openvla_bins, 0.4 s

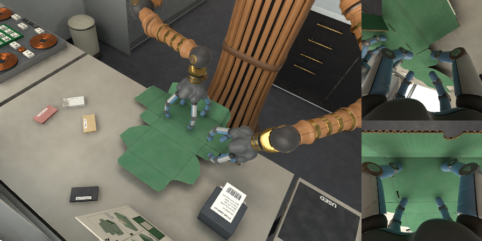R 25 -32 1117, -17 71 68, 20 70 -68, 135, tips 0 -78 179, 77 0 179, 0 77 179, -81 2 180. L 143 102 967, -58 17 79, 58 77 26, 70, tips 0 45 179, 44 0 179, 0 -44 179, -44 0 179. Base. Camera 871, 10 -62 -78

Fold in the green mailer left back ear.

128 127 127 125 125 130 171 128 130 128 123 126 128 128 124 128 131 127 128 117 139 139 128 128 128 91 128 128 128 128 128 128 128 128 128 128 128 128 128 128 128
